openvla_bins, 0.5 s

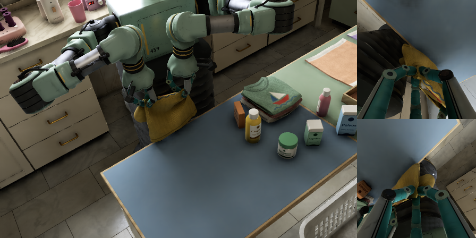R -101 -53 1082, 14 62 77, -76 -44 49, 5, tips 0 -12 146, 6 5 145, -11 5 145. L 14 -90 1138, 0 69 72, 33 68 -66, 6, tips 0 13 145, 10 -3 143, -7 -7 143. Base. Camera 1704, -12 -71 -70

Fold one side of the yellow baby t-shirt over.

138 148 130 128 129 127 0 128 128 128 128 128 128 128 128 128 137 145 130 128 128 128 0 128 128 128 128 128 128 128 128 128 128 128 128
